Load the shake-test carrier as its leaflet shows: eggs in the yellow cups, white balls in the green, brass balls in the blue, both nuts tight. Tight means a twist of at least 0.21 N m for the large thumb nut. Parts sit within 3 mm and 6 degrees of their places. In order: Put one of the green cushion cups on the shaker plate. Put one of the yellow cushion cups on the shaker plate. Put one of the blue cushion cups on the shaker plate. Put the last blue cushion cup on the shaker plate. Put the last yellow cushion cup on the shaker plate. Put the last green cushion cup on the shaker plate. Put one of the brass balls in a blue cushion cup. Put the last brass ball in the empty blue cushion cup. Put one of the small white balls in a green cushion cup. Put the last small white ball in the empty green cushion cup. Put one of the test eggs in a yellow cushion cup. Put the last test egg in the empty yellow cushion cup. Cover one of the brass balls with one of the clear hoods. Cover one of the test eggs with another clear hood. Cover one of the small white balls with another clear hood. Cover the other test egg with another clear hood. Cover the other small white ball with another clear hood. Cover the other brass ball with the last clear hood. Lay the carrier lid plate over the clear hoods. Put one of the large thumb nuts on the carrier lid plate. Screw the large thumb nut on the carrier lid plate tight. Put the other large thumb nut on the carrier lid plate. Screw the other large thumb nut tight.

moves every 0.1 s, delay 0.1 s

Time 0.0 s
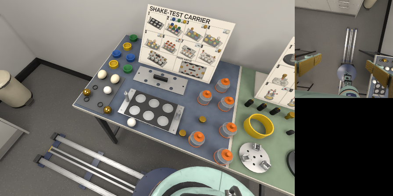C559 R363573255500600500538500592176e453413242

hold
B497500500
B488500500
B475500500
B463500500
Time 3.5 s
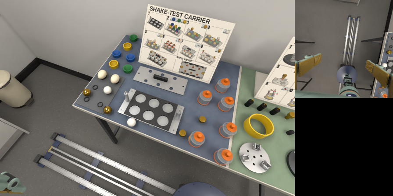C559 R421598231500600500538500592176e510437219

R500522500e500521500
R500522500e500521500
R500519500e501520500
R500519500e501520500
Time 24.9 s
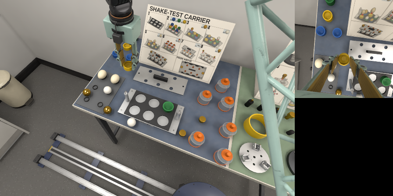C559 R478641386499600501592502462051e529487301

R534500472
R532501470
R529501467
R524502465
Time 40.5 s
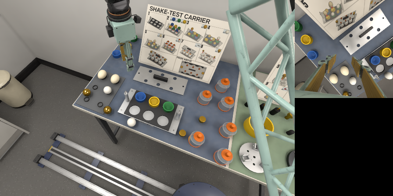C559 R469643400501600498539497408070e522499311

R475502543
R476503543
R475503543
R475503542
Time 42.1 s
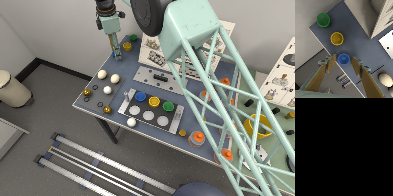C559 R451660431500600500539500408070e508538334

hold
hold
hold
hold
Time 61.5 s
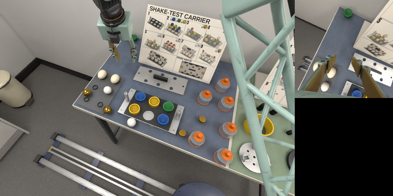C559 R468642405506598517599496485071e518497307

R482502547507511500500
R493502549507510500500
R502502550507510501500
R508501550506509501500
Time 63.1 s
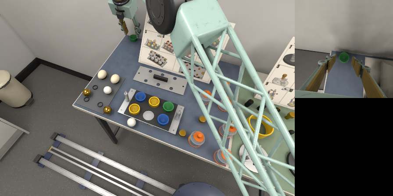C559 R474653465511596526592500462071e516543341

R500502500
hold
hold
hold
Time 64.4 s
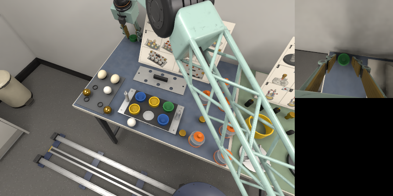C559 R475660467511596527592500462071e516546343

R500500500
R500500500500500500475
hold
R500500500
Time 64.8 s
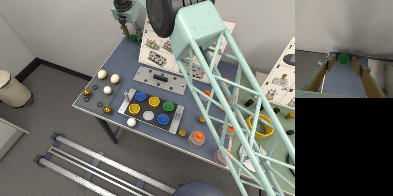C559 R475660467511596527592500462064e516546343

hold
hold
hold
R500500500500500500493
R500500500500500500504
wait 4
R499494498
R499487496
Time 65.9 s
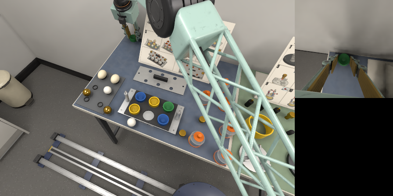C559 R475659467511596527592500462051e516545342

R498478494
R497472491
R494467484
R492465476
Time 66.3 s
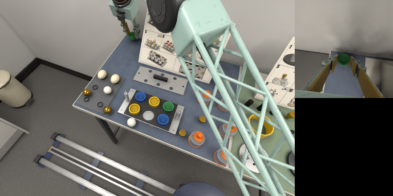C559 R474650464511596527593500462051e516536338

R490475466
R490487458
R489496454
R489499453498501499500
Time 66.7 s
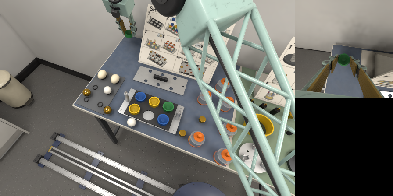C559 R470641449511595529593501462051e515519326

R489500453498503499500
R490500453498505500500
R491500454497507500500
R494500454497509499500
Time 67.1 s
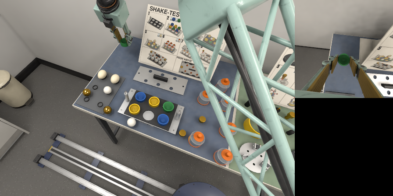C559 R464641426512595528590501457051e512507314

R502501454497510499500
R510500455498511500500
R519500458498512500500
R525500460497512499500
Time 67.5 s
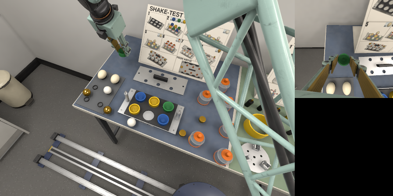C559 R466641409515595527584502445051e513497304

R528500462497513499500
R529500462497514499500
R529500463498514499500
R528500463498514499500
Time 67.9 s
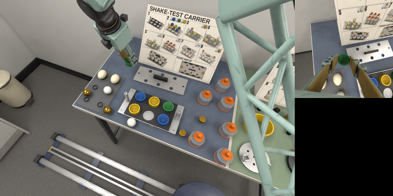C559 R478641392519595523572502431051e518488296

R528499462498513499500
R528500461497513499500
R528500461497513499500
R528500461498513499500
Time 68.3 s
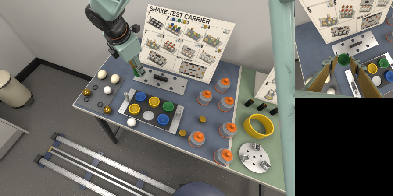C559 R490641376523596519558502419051e523480288

R526500461498512499500
R522500460498510499500
R515501457497509498500
R508502455498508499500
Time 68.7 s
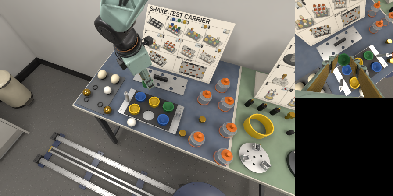C559 R500641358525596515545502411051e528474280

R501504454498506499500
R497505454
R496509458
R496514463
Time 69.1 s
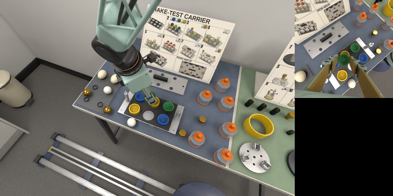C559 R500643338527595513539502408051e526470271

R497520475
R498522486
R499521495
R499515498
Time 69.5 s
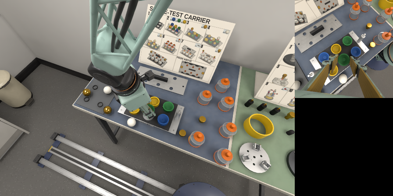C559 R499652329527595512539500408051e521473273

R499507500
hold
R500500500
hold
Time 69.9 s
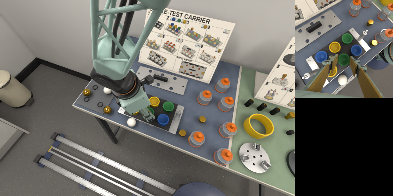C559 R499654329527596511539500408051e520474274

hold
hold
R500500499
R500501498
R500501498
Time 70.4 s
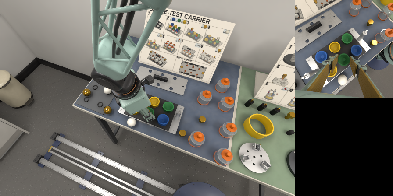C559 R499655328527596511539500408051e520474273

R500502499
R500502499
R500503500
R500503500
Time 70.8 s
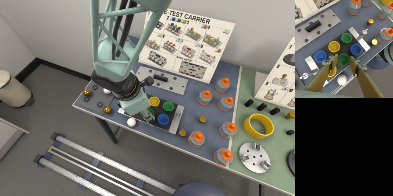C559 R499655328527596511539500408051e519474274

R500503501
R500502500
R500502500
R500502500
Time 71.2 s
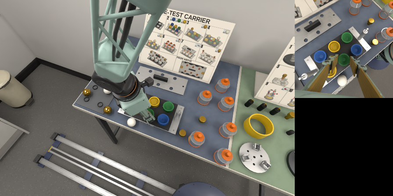C559 R499657328527596511539500408051e519475275

hold
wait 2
R500500500500501500515
R500500500500501500507
R500500500500500500500
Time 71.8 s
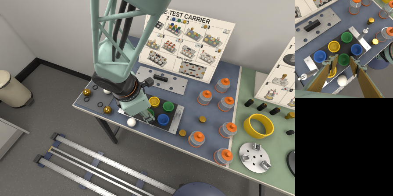C559 R499657328527596511538500407060e519475275

hold
hold
hold
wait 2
R500495500
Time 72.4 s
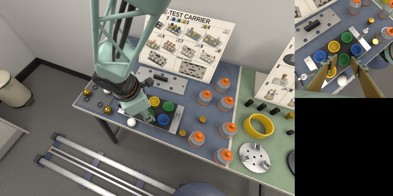C559 R499657328527596511538500408058e519475275

R499489500
R498482499
R496478499
R489474498499500501500
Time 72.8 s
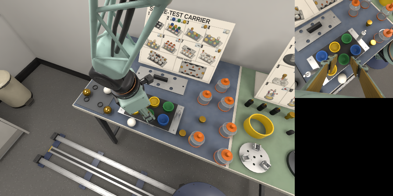C559 R498650328527596511538500408058e522471271

R480474498498500503500
R467482497497500506500
R455490497496500508500
R450498500496500509500
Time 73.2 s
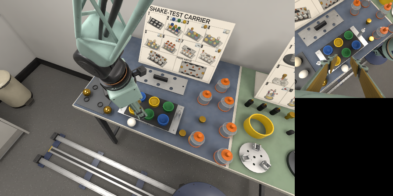C559 R485641327519598508539500408058e523469266

R449501504495500510500
R450502509495500511500
R451503513495500511500
R455508515496500510500
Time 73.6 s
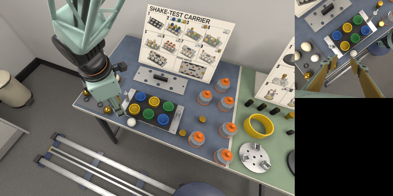C559 R464642330507600502539499408058e518474271

R461514514497500508500
R473523510
R485530505
R495530502
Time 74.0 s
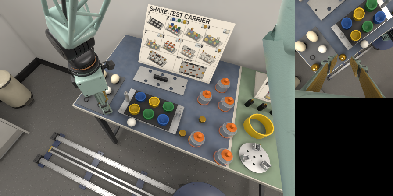C559 R451652335502600499539498408058e510481278

R500525501
R501518500
R500513500
R500507500
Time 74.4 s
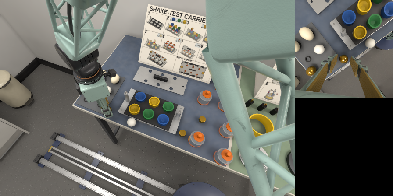C559 R451658335501600499539499408058e507485281

hold
hold
R500500499500500501474
R500500500
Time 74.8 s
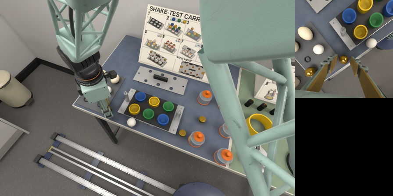C559 R451659335500600500539500408058e507485281

hold
hold
hold
hold
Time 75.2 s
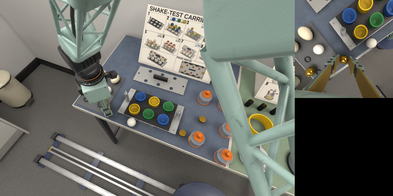C559 R451659335500600500539500408039e507485282

R500500500500500500493
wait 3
R500495500
R500490500
R500484499
R501479499
R503473499
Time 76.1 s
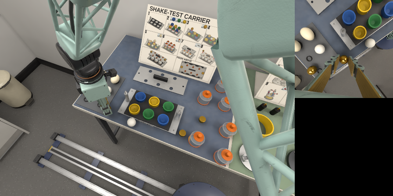C559 R451653334500600500539500408039e510482279

R506470498
R517474494
R529481491
R537490488
